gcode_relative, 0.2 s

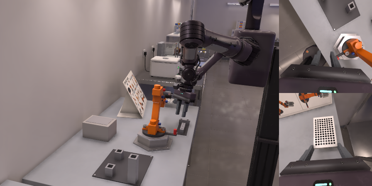R 538 -537 861, 57 3 -82, 5 -100 0, 80. L 338 222 1043, 9 15 -98, 87 -50 0, 32. Base. Camera 98 1473 1525, 34 -90 -29, -93 -36 4

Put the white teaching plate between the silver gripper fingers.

T1 G91 G1 X-3.7 Y9.0 Z22.3 A0.0 B0.0 C0.0 S70.1
